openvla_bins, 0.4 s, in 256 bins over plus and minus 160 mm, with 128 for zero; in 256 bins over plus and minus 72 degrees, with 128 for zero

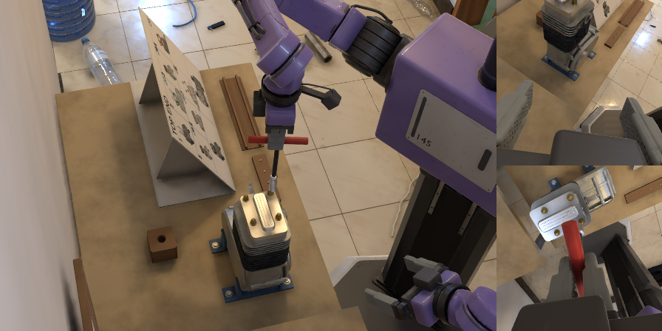R 50 -48 1432, -5 60 80, 0 -80 60, 13. L 257 205 1392, -56 -15 82, 75 -51 42, 94. Base. Camera 1592, 5 -59 -80

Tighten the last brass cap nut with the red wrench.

127 130 131 130 100 90 24 128 128 128 128 128 128 255 128 128 128
